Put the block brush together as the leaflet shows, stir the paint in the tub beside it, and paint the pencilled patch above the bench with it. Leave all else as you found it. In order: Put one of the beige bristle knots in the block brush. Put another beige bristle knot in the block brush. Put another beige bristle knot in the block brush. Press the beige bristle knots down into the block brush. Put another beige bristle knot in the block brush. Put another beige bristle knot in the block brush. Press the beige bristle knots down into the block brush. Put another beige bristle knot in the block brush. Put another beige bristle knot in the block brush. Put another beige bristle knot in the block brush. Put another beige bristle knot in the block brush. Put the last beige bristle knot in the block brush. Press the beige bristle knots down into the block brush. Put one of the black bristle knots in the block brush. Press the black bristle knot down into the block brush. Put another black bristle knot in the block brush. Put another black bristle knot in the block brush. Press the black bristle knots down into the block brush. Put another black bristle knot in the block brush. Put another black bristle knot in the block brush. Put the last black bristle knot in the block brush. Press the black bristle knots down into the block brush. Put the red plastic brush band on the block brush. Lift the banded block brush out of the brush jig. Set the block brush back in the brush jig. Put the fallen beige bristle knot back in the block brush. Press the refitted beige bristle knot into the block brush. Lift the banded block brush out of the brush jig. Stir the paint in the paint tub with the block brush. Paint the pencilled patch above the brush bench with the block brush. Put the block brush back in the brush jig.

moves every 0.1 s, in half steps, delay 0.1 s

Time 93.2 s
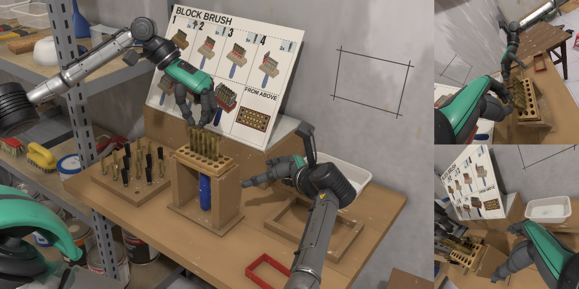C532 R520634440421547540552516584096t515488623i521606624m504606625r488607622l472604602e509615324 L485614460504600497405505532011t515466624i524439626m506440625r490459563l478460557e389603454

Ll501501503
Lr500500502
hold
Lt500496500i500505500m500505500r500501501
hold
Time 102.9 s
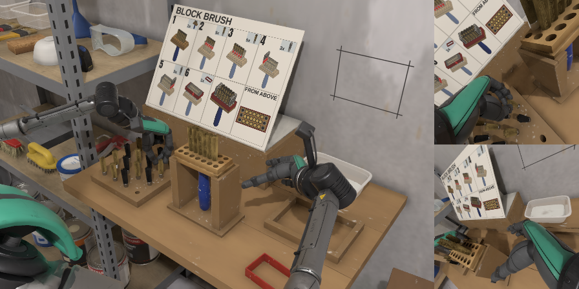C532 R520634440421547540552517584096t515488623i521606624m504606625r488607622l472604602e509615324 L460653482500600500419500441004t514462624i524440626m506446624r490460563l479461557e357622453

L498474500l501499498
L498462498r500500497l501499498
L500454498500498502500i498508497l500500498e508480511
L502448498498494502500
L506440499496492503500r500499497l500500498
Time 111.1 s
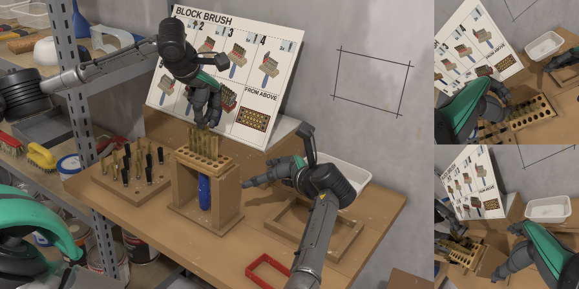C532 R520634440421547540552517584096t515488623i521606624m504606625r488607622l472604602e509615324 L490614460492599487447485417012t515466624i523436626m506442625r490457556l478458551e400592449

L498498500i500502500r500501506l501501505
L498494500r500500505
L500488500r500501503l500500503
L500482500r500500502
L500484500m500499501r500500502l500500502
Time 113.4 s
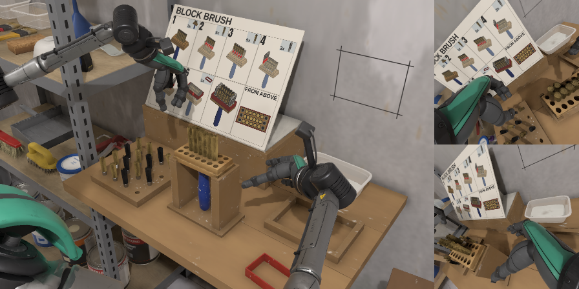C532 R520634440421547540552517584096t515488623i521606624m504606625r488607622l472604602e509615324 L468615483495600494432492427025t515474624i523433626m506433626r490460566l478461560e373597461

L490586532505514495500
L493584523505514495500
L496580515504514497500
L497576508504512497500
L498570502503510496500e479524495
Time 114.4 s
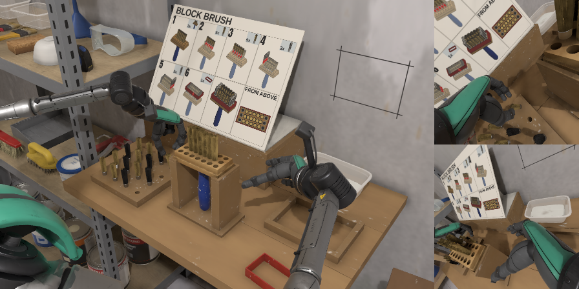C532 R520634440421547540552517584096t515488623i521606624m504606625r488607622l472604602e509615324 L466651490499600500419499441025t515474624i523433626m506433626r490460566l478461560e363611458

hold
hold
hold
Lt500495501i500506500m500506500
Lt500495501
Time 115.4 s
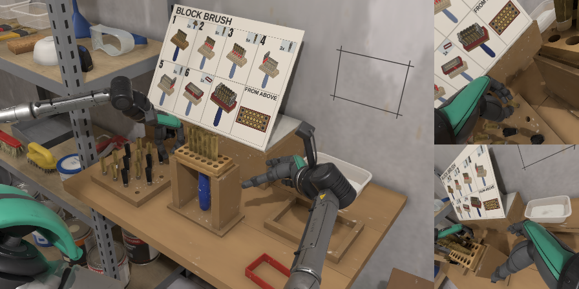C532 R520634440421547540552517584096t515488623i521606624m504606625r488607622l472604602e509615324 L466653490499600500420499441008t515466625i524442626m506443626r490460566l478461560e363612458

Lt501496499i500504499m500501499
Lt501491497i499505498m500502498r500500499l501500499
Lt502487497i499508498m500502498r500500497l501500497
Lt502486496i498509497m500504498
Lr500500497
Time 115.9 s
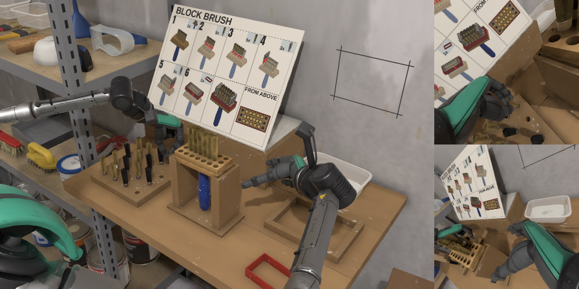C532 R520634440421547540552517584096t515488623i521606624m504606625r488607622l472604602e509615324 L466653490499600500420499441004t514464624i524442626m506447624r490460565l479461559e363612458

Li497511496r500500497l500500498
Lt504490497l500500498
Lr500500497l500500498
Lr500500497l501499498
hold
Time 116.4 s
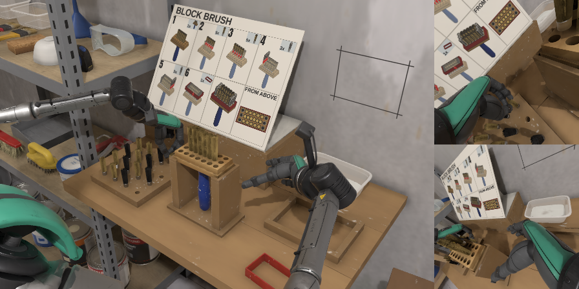C532 R520634440421547540552517584096t515488623i521606624m504606625r488607622l472604602e509615324 L466653490499600500420499441001t513462624i524442626m506450623r490460560l479460555e363612458

Lt502495498i499506498r500500499l500500499
Lt499500500i500501500r500500502l500501501
Lt500501500i500499500m500499500r500500502
Lt500501500i500498500m500498500
Lt501502500i500497500m500496501
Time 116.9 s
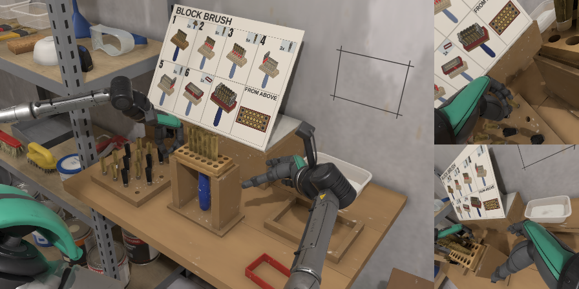C532 R520634440421547540552517584096t515488623i521606624m504606625r488607622l472604602e509615324 L466653490499600500420499441004t512464624i525440627m506449623r490460561l479461555e363612458

Lt501503500i500497500
Lt501506500i499495499m500491501r500500502l500500502
Lt502505500i499497499m500491501
Li499499499r500500502
Lm500496501r500500502l500500502
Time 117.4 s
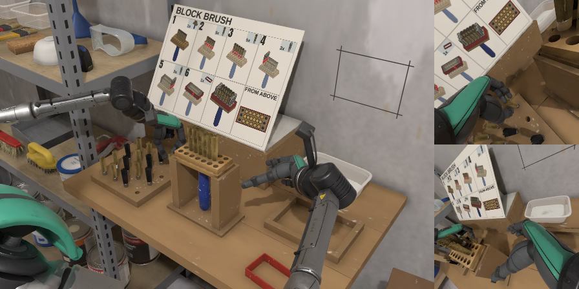C532 R520634440421547540552517584096t515488623i521606624m504606625r488607622l472604602e509615324 L466653490499600500420499441017t514469624i524436626m506439624r490460563l479461557e363612458

Li500501500r500500502
L502502498r500500502l500500502
L501502496t500495500i500505500m500504501r500500502l500500502
Li500505500
Lt500495500i500506500m500505500
Lt500495500i500506500m500506500
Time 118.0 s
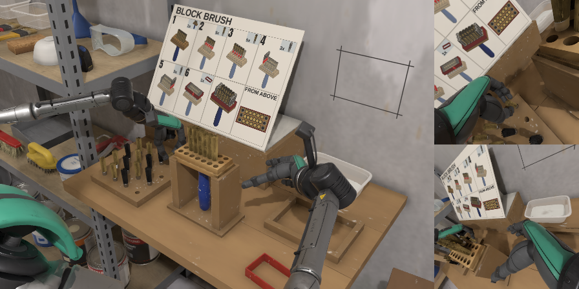C532 R520634440421547540552517584096t515488623i521606624m504606625r488607622l472604602e509615324 L466653489499600500419499441012t515467624i524440626m506440626r490460566l479461559e363612458

Lt500497500i500506500m500506500
Lt500500499i500506500m500500499
Lt501494498i499502499m500502498
Lt501489496i499502498m500503497r500499498l500500498
Lr500500497l501500497
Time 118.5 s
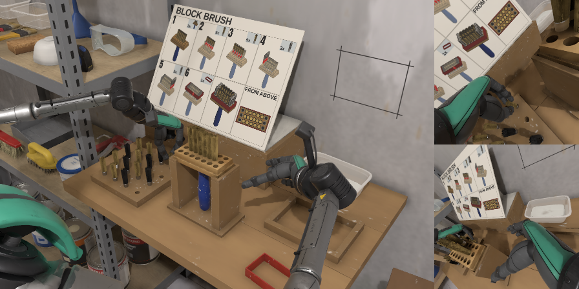C532 R520634440421547540552517584096t515488623i521606624m504606625r488607622l472604602e509615324 L466653489499600500420499441007t515466624i524445626m506443625r490460566l479461560e363612458

Li499503498
Lt501492498i499504498m500505498r500500497l501499497
Lr500500497
Ll500500498
L498494500i499504499r500500497l500500498
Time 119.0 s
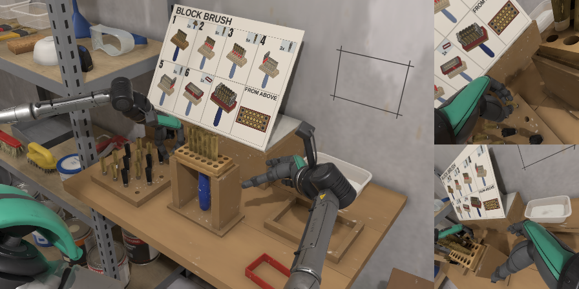C532 R520634440421547540552517584096t515488623i521606624m504606625r488607622l472604602e509615324 L466653489499600500420499441006t515464624i524444625m506443625r490460562l479460556e363612458

L498488500
L500478498r500499497l500499498
L500466498
L500456500500498500500
L500448500498494502500r499499499l500499499
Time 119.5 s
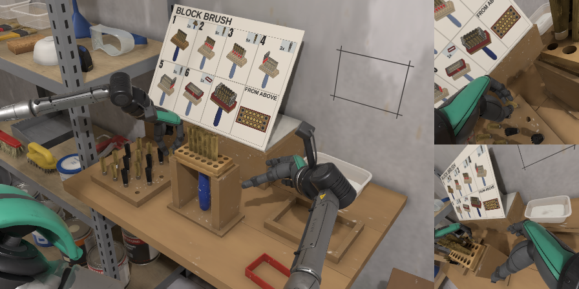C532 R520634440421547540552517584096t515488623i521606624m504606625r488607622l472604602e509615324 L466649489499600500420499441006t515464624i524444625m506443625r490459558l479459553e363611459

L502442498497492504500
L506432497497492504500
L510424497497490504500r500499499l500500499e527462509
L514418496497488504500
L517416494495488505500
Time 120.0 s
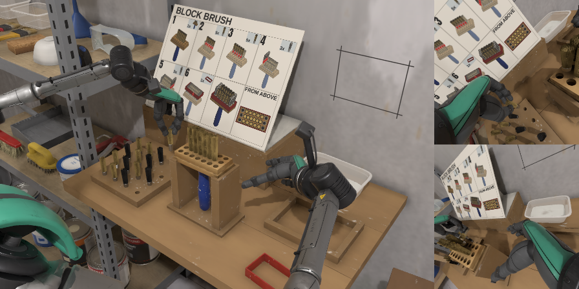C532 R520634440421547540552517584096t515488623i521606624m504606625r488607622l472604602e509615324 L467633489497600497424496435006t515464624i524444625m506443625r490458557l478458552e368604460

L526416486495488505500
L538418479495488505500
L549424471497486504500
L558436464497486504500
L562450453495488505500
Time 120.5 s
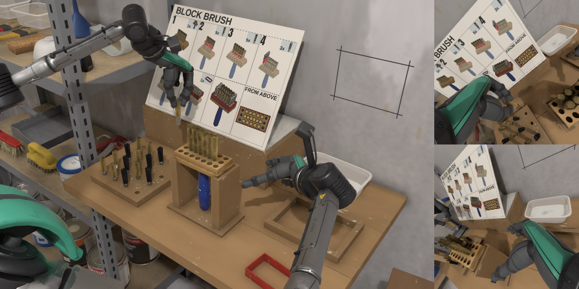C532 R520634440421547540552517584096t515488623i521606624m504606625r488607622l472604602e509615324 L477610483493599492433489426006t515464624i524444625m506443625r490458556l478459551e387590457

L563466445495488505500
L563480441497488504500
L559496440497488504500e561472456
L549508441497488504500
L531520445498490502500
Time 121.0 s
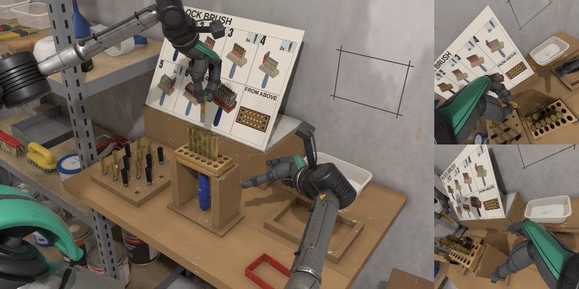C532 R520634440421547540552517584096t515488623i521606624m504606625r488607622l472604602e509615324 L493604468490598486443483420006t515464624i524444625m506443625r490458556l478459551e404582446

L514528450498492502500
L499530462498494502500
L489526475
L488520485
L492514489
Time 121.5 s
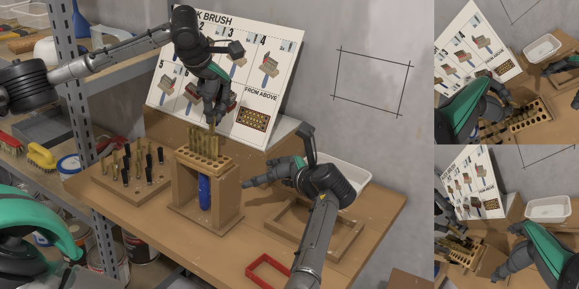C532 R520634440421547540552517584096t515488623i521606624m504606625r488607622l472604602e509615324 L494611458489598485447481417006t515464624i524444625m506443625r490458556l478459551e405587446

hold
L497502496
hold
hold
hold
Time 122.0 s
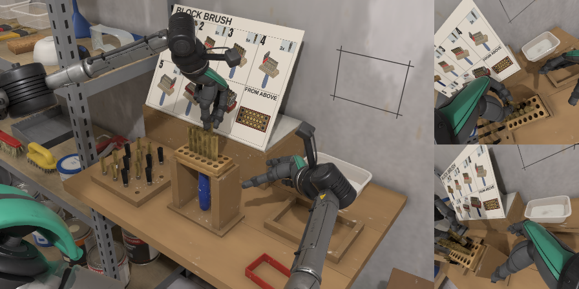C532 R520634440421547540552517584096t515488623i521606624m504606625r488607622l472604602e509615324 L494612457489598484447481417006t515464624i524444625m506443625r490458556l478459551e404588446

L500500500
L500504500
L500506500
L500508500
L498508500
L498510498
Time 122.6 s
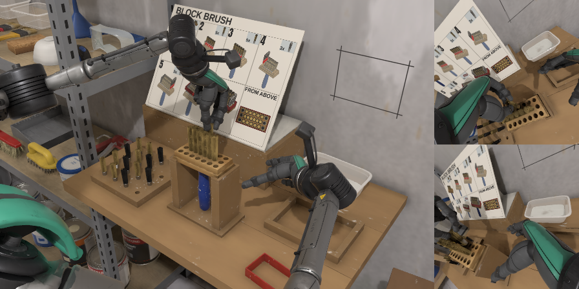C532 R520634440421547540552517584096t515488623i521606624m504606625r488607622l472604602e509615324 L494614457489598484447481417006t515464624i524444625m506443625r490458556l478459551e404588446

hold
L500502498
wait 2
L500500500
L500502500t500494498i500503499m500503499
L500502498t500498500i500501500m500501500
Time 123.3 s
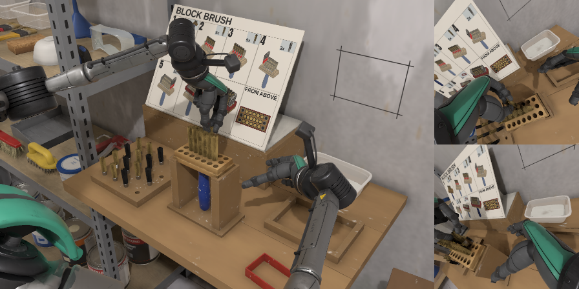C532 R520634440421547540552517584096t515488623i521606624m504606625r488607622l472604602e509615324 L494615457489598484447481417006t515464624i524444625m506443625r490458556l478459551e404589446

Lt500501500i500499500m500499500
Lt500502500i499498500m500499500
Lt500502500i500498500m500498500
Lt500502500i500498500
Lt500502500
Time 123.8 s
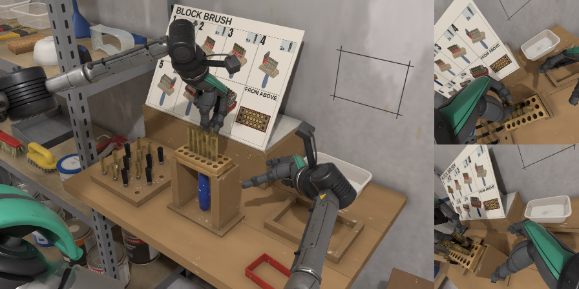C532 R520634440421547540552517584096t515488623i521606624m504606625r488607622l472604602e509615324 L494616457489598484447481417009t515465624i524441626m507440626r490458556l478459551e404589446

Lt500503500m500499499
hold
L500496500
L500490502t500503501
L500482502
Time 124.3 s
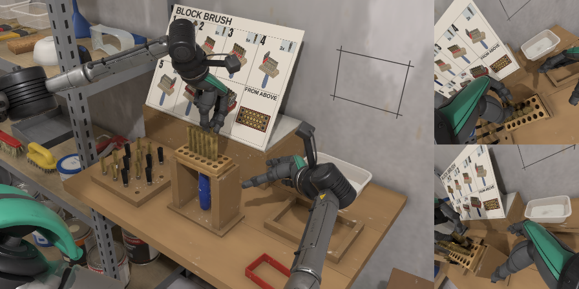C532 R520634440421547540552517584096t515488623i521606624m504606625r487607622l472604602e509615324 L494615457489598484447481417012t515467624i524441626m507439625r490458556l478459551e404589446

L500480500
L500486500t500499500i500499500r500500501l500500501
L500494500r500501502
Lr500502506l501502505
Lr500500505l500501503
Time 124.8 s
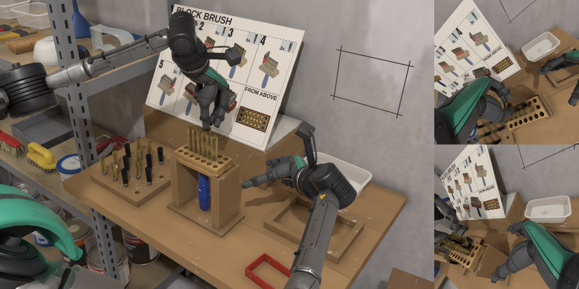C532 R520634440421547540552517584096t515488623i521606624m504606625r488607622l472604602e509615324 L494612457489598484447481417013t515468624i524440626m507439625r490459559l478459553e404587446

Lr500501503l501503504
L498490500r500500502l501502503
L498482500t500497500i500503500m500502501r500501504l501501504
L502486502t500495500i500506500m500504501
L504496503t500495500m500504500
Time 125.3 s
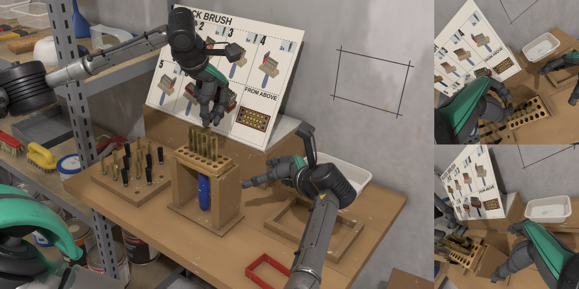C532 R520634440421547540552517584096t515488623i521606624m504606625r488607622l472604602e509615324 L494610457489598484447481417011t515466624i524441626m507440625r490460564l479462558e405587446

Lt500495500i500506500m500506500
L502504502t500495500i500505500m500506500
L500508500t500495500m500505500
L497512496t500498499m500501499
L496510497t500494498i499504498m499503498r500500499
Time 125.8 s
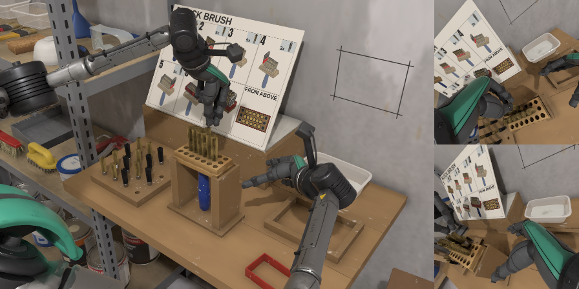C532 R520634440421547540552517584096t515488623i521606624m504606625r488607622l472604602e509615324 L494611458489598484447481417000t515459625i524449626m507448625r490460566l479461559e405587445

L495508495t501490497i498506498m499505498r500500497l500500498
L495508495t501488496i498506497m499506497l501500497
L497508494m500505498r500500497
L497512496m500505498r500500497l501499497
L498518498r500500497
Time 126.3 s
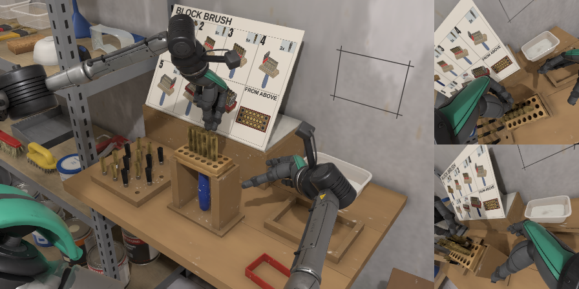C532 R520634440421547540552517584096t515488623i521606624m504606625r488607622l472604602e509615324 L494613456489598484447481417000t515457624i524450625m506450624r490460563l479461557e404589446

L498520500r500500497l500500498
Lr500500497l500500498
Ll500500498
L499518506r500499498l500499498
Lr500499498
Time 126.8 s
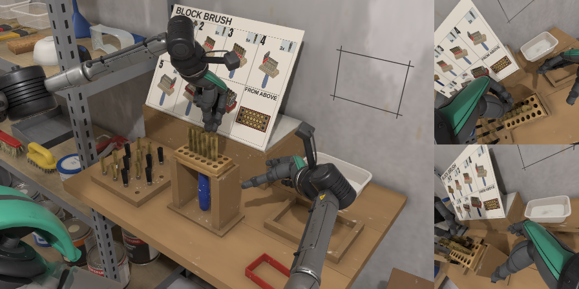C532 R520634439421547540552516584096t515488623i521606624m504606625r487607622l472604602e509615324 L494613456489598484447481417000t515457624i523450625m506451624r490460559l479460553e404589446

hold
L499516506r500499499l500499499
L499504506
L495492509r499499499e495488505
L484488516r499499499l500499499
L475490521r499499499
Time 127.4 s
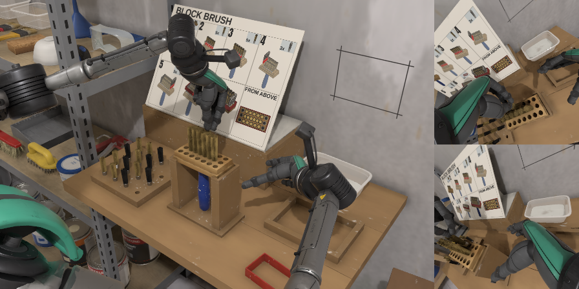C532 R520634440421547540552517584096t515488623i521606624m504606625r487607622l472604602e509615324 L493613457489598484447480417000t515457624i523450625m506450625r490458557l478459551e404588446

L480500515i499505498r500498499
L491510505
L500518500r500499500
L502520500
L500518500
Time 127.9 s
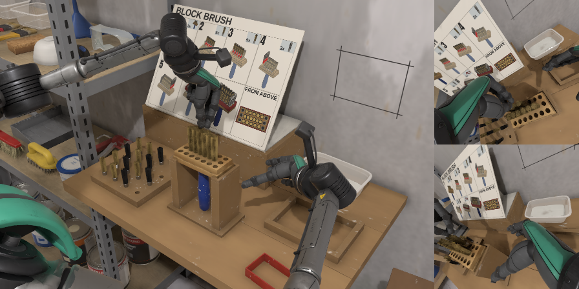C532 R520634440421547540552517584096t515488623i521606624m504606625r488607622l472604602e509615324 L490613460489598485447481417000t515457624i524450625m506451624r490457556l478458551e400589449

hold
L500518500
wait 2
L500492500
L497468504t501491497
L484462516t500497498i499500499m500498499r500501502l500501501
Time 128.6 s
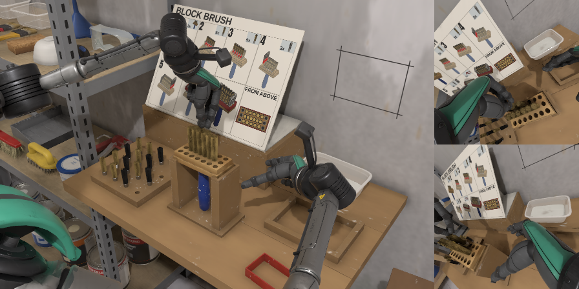C532 R520634440421547540552517584096t515488623i521606624m504606625r488607622l472604602e509615324 L490613459489598484447481417000t515457624i524450625m506451624r490457556l478458551e401589448

L463474525502502498500t500508500i501491501m500489500r500501504l501502505e463486527
L446486533503502496500t500516501i501485501m500484501r500504507l500501506e441490540
L437490541505502495500t500517501m500486501r500502508l501502507
L431498541504504497500i499490500m500491501
L427506540504504497500
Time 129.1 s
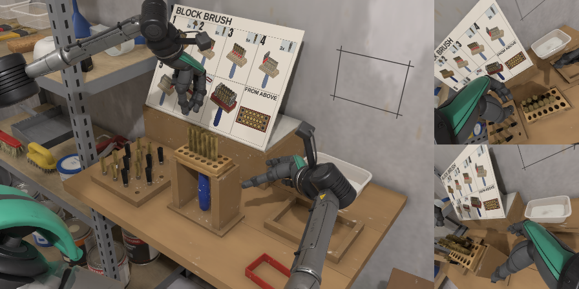C532 R520634440421547540552517584096t515488623i521606624m504606625r488607622l472604602e509615324 L480607467491599487446484417017t515469624i525437626m506436625r490460563l478460557e391586455

L422514538504504497500l500500501
L418524535506504497500r500500501e408522524
L419542529506504497500
L426554524505504495500
L438568516504504497500
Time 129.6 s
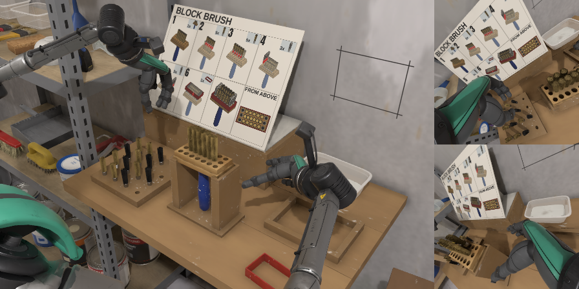C532 R520634440421547540552517584096t515488623i521606624m504606625r488607622l472604602e509615324 L458614477494600493442491419026t515474624i524433626m506433625r490460566l479461559e363595463

L447574509504504497500
L458580502504504497500
L468582500505502495500
L480582499506502497500
L486578500504504497500
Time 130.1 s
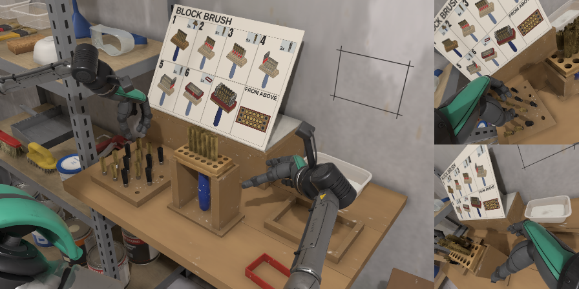C532 R520634440421547540552517584096t515488623i521606624m504606625r488607622l472604602e509615324 L447632479497600497440496420026t515474624i524433626m506433625r490460566l479461559e349602461

L494568499504504497500
L496560499504502497500
L500548498
L500538500
L500526500
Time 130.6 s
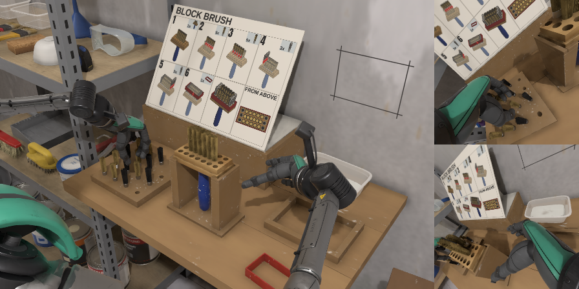C532 R520634440421547540552517584096t515488623i521606624m504606625r488607622l472604602e509615324 L445650479499600500438499422026t515474624i524433626m506433625r490460566l479461559e344609458

L500516500
hold
hold
hold
Lt500496501i500506500m500505500
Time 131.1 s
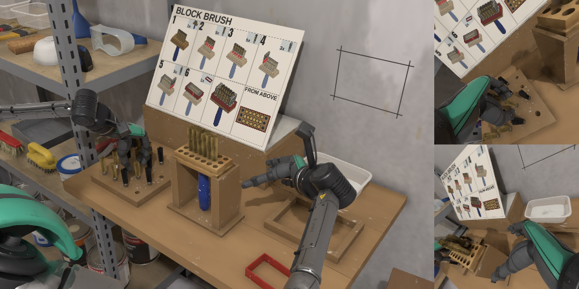C532 R520634440421547540552517584096t515488623i521606624m504606625r488607622l472604602e509615324 L445653479499600500438499422026t515474624i524433626m506433625r490460566l479461559e344610458

hold
Lt500496500i500506500m500505500
Lt500494500i500506500m500505500
Lt500494500i500506500m500505500
Li500506500m500505500
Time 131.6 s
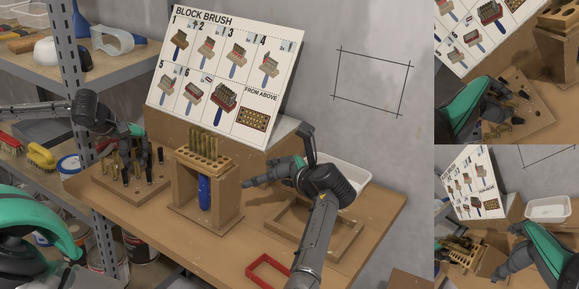C532 R520634440421547540552517584096t515488623i521606624m504606625r488607622l472604602e509615324 L445653479499600500438499422011t515467625i524442626m506440626r490460566l479461559e344610458

Lt500494500i500506500m500506500
Lt500499499i500507499m500506499
Lt500494498i499503499m500502499
Lt501489496i499503498m500502497r500500498l500500498
Lt501484495i498503498m500503497r500500497l501500497
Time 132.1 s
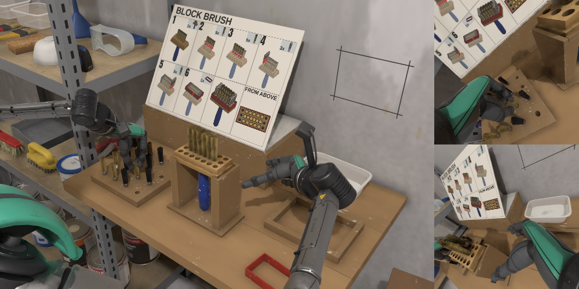C532 R520634440421547540552517584096t515488623i521606624m504606625r488607622l472604602e509615324 L445653479499600500438499422006t515466625i524446626m506443626r490460566l479461559e344610458

hold
Lt501488497i498506498m500506498r500500497l501499497
Lr500500497
L500498500m499507497l500500498
L502494500t502489496r500500497l500500498
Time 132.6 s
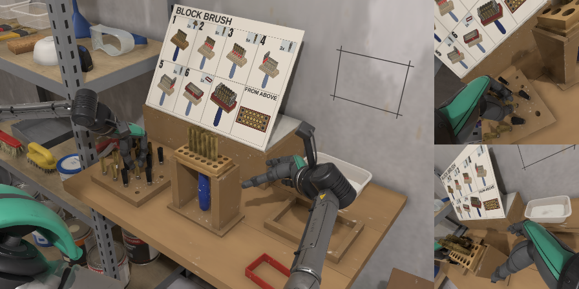C532 R520634440421547540552517584096t515488623i521606624m504606625r488607622l472604602e509615324 L445653479499600500438499422005t515464625i524445626m507442626r490460561l479460555e344610458

L502486500
L500476500r500499497l500499498
L498466498
L498456500
L500446502498500500500r500499498l500499498
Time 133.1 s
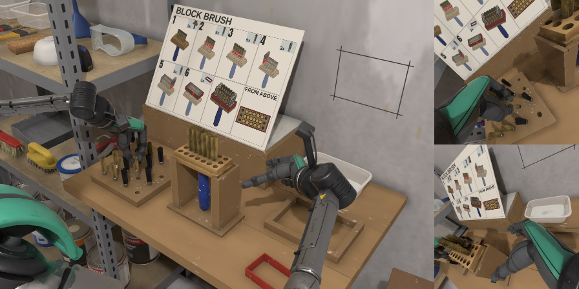C532 R520634440421547540552517584096t515488623i521606624m504606625r488607622l472604602e509615324 L445648479499600500438500422005t515464624i524445626m506443625r490459558l479459552e344608459

L506438503496498503500
L515430504496498503500
L523426503497498504500
L533422504495498505500r499498499e552468513
L543422504494496503500
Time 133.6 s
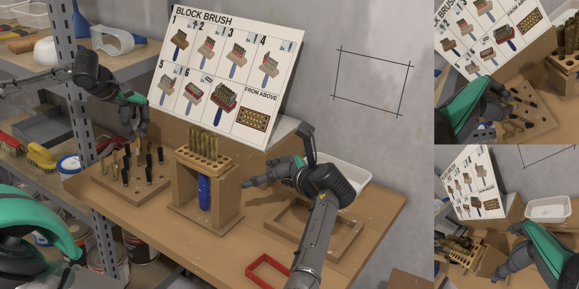C532 R520634440421547540552517584096t515488623i521606624m504606625r488607622l472604602e509615324 L450628480497600496439495421005t515464624i524445626m506443625r490458556l478459551e353602462

L555424503494496503500
L564428498497498504500
L572434493497498504500
L579444488497496504500
L586450481496496503500
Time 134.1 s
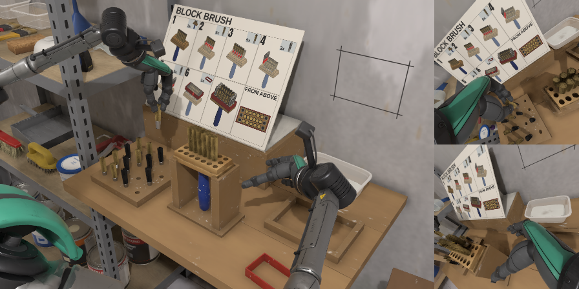C532 R520634440421547540552517584096t515488623i521606624m504606625r488607622l472604602e509615324 L465612479493599492441490420005t515464624i524445626m506443625r490457556l478459551e371594462

L589460474496498503500
L589472470496498503500
L584484463496496503500
L579492457496496503500
L571502454496498501500e566474451
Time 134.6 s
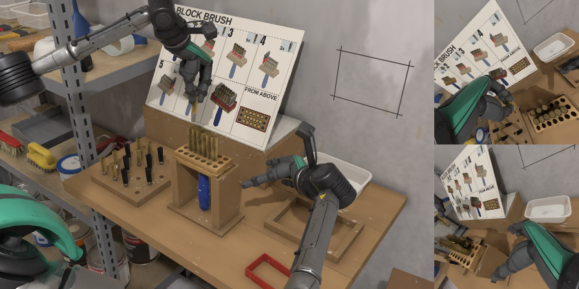C532 R520634440421547540552517584096t515488623i521606624m504606625r488607622l472604602e509615324 L489604470490599486445483419005t515464624i524445626m506443625r490457556l478459551e400583449

L562512451498498500500
L544522452498498500500
L522528453498498502500
L503530461498498500500e499508504
L494526471
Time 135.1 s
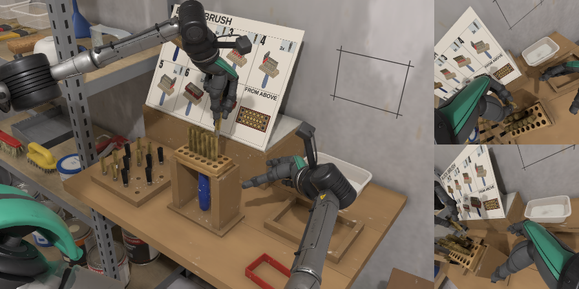C532 R520634440421547540552517584096t515488623i521606624m504606625r488607622l472604602e509615324 L499609458488598484446480418005t515464624i524445626m506443625r490457556l478459551e409581441

L488520483
L491514491
L495506495
hold
hold
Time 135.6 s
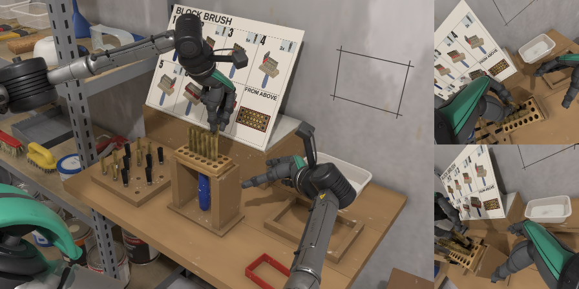C532 R520634440421547540552517584096t515488623i521606624m504606625r488607622l472604602e509615324 L497613455489598484446480418005t515464624i524445626m506443625r490457556l478459551e406584444

hold
L500500498
L501500496
L501506494
L499510496
L498512498
L498510498
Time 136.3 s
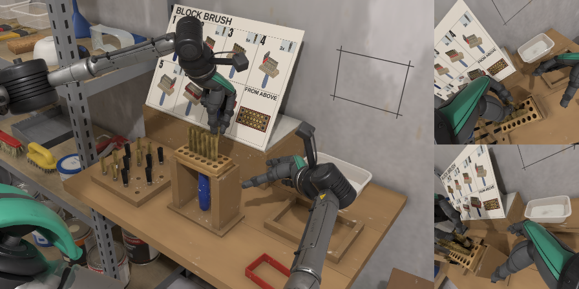C532 R520634440421547540552517584096t515488623i521606624m504606625r487607622l472604602e509615324 L497614454489598484446480418005t515464624i524445626m506443625r490457556l478459551e406585444

L498508498
Lt501490497i499507497m500506498
L500502498
L500500498
hold
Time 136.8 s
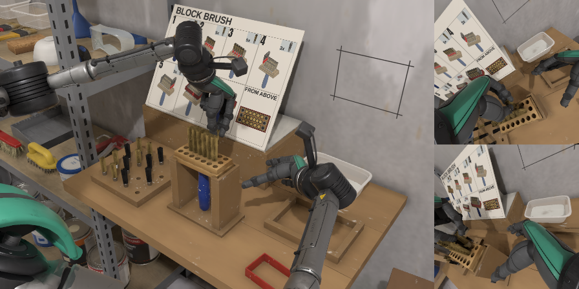C532 R520634440421547540552517584096t515488623i521606624m504606625r488607622l472604602e509615324 L497616454489598484446480418004t515464624i524446625m506443625r490457556l478459551e406586444

hold
Lt501495499i499503499m500503499
Lt501500500i500499500m500501500
Lt500501500m500499500
Lt500502500i500498500m500498500
Lt500503500i500498500m500498500
Lm500498500
Lt500503500
